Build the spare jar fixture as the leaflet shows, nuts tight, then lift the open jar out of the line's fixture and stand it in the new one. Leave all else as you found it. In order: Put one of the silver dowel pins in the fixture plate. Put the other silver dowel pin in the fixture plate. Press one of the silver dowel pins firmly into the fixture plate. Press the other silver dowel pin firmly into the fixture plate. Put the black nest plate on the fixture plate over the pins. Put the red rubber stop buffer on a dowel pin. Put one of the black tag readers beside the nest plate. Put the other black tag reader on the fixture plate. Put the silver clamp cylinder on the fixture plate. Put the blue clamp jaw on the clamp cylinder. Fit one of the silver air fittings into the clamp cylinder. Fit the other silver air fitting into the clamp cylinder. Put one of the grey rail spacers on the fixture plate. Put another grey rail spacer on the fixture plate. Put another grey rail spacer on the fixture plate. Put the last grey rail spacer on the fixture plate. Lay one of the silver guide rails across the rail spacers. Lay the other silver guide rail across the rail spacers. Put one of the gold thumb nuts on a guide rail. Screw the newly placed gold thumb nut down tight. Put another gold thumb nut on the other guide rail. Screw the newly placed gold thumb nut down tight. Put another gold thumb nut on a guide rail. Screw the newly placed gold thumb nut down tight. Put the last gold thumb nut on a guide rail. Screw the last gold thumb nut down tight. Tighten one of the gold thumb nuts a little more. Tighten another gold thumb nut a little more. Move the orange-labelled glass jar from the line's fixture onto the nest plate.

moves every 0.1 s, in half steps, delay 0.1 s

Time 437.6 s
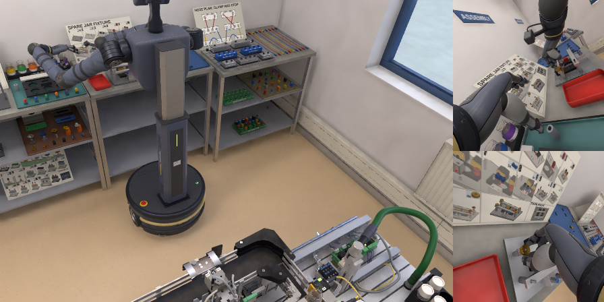C541 R339790776500600500517500598012t512530624i515570626m507545563r490543556l478542551e409726778 L287775760533586538444550434096t515512623i521394624m504394625r487393622l472396602e310760675

Rt502495500i500498500m500500506r500499504
Rt503496500m500500506r500498507l501498506
Rm500500506l500500503
Rm500500502r500499504l500500503
Rm499500502r500500502l500500502
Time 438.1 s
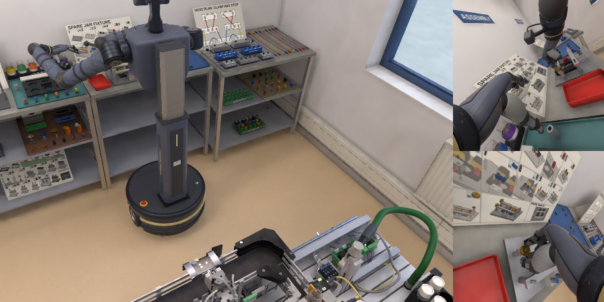C541 R339790776500600500517500599016t515526624i515569626m507544571r490540564l478540556e409726778 L287775760533586538444550434096t515512623i521394624m504394625r487393622l472396602e310760675

hold
Rm500499501
Ri500498499
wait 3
R501500498500494500500
R501500498500472500500
R501498498500450500500i500498500
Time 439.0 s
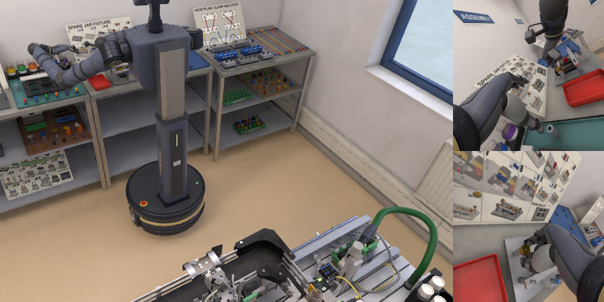C541 R339790775500600500508500600015t515526624i515569625m507543572r490540564l479540558e411726780 L287775760533586538444550434096t515512623i521394624m504394625r487393622l472396602e310760675

R501498498500440500500
R501498498500440500500
R501500498500440500500i500497500
R500500497500440500500
R501500496498440499500i500496500
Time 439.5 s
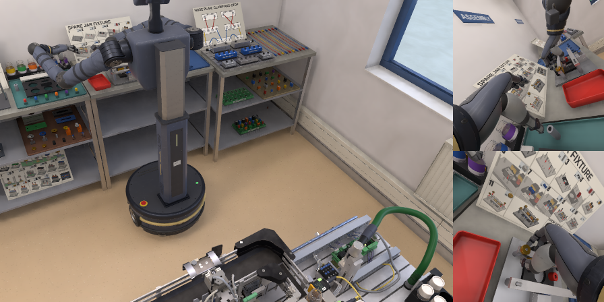C541 R340790775501600501452500588016t515526624i514570626m507543572r490540564l479540558e421720790 L287775760533586538444550434096t515512623i521394624m504394625r487393622l472396602e310760675

R501500496497440500500
R501500498499446502500i501494499
R501500498499468502500
Ri501493499
R500498497500500500500i501493499
